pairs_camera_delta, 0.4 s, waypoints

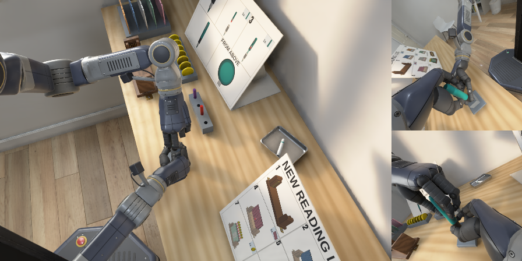R -64 43 948, -12 -60 80, 99 -15 3, 0, tips 16 36 124, 17 57 125, 6 45 62, -10 43 56, -22 42 51. L -65 18 899, 6 54 84, -13 -83 54, 24, tips 14 -28 124, 24 -67 125, 5 -66 124, -10 -42 58, -22 -41 52. Base. Camera 1666, -6 -54 -84

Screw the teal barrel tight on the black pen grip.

R: position x=+2 y=+4 z=-3 rotation rx=+0.0 ry=+0.1 rz=+0.3 thumb thumb_x=+4 thumb_y=+30 thumb_z=-14 index index_x=+6 index_y=-32 index_z=-19 middle middle_x=+0 middle_y=+0 middle_z=+0 ring ring_x=+0 ring_y=+0 ring_z=-1 little little_x=+0 little_y=+0 little_z=-1 | L: position x=+0 y=+1 z=-1 rotation rx=-2.4 ry=-23.4 rz=-37.0 grip=+5 thumb thumb_x=+0 thumb_y=+3 thumb_z=+1 index index_x=-1 index_y=-2 index_z=+0 middle middle_x=+1 middle_y=-2 middle_z=+1 ring ring_x=+0 ring_y=+1 ring_z=+6 little little_x=+0 little_y=+0 little_z=+5 | base forward=+0 left=+0 turn_left=+0.0
